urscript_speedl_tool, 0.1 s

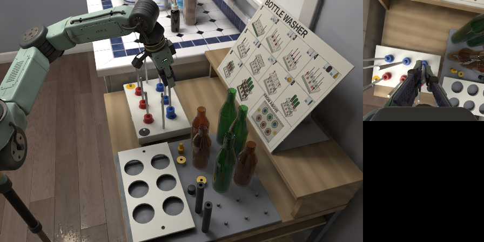R -34 590 782, 25 96 13, 44 1 -90, 6. Base. Camera 1582, 0 70 71, 100 -1 0

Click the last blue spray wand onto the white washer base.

speedl(in_tool([-0.006, 0.004, 0.022, 0.00, 0.00, 0.00]), a=5)
rq_move(255)
set_base([0.000, 0.000, 0.00])
